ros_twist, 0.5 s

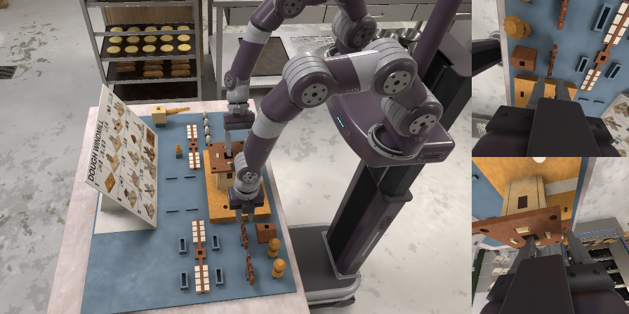R 419 2 1085, -1 58 -81, -100 -2 0, 64. L 432 203 1020, -2 1 -100, 100 2 -2, 24. Base. Camera 572 759 1914, -12 -66 -74, -99 13 5

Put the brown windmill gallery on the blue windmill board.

right_twist: {linear: {x: 0.001, y: 0.001, z: -0.007}, angular: {x: 0.00, y: 0.00, z: 0.00}}
right_gripper: {position: 0.064}
left_twist: {linear: {x: -0.001, y: 0.000, z: 0.000}, angular: {x: 0.00, y: 0.00, z: 0.00}}
left_gripper: {position: 0.024}
cmd_vel: {linear: {x: 0.000, y: 0.000}, angular: {z: 0.000}}
